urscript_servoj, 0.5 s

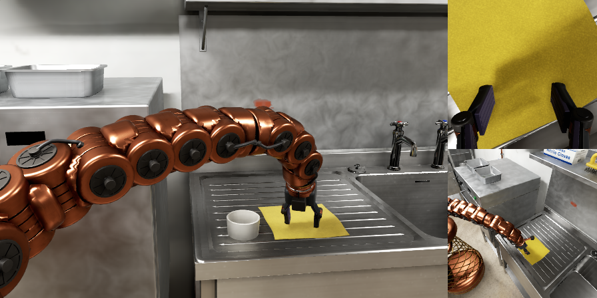R joints 26 23 19 6 3 21 -42, 557 -605 30, 40 -20 -89, -41 -91 2, 62. Torso joints 589. Camera -333 -302 481, 96 -10 -27, -11 -99 0
servoj([0.4568, 0.3945, 0.3399, 0.1002, 0.0512, 0.3693, -0.7385])
rq_move(91)
set_torso([0.589])

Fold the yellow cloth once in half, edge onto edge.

servoj([0.5270, 0.3980, 0.2942, 0.0886, 0.0950, 0.4237, -1.0727])
rq_move(99)
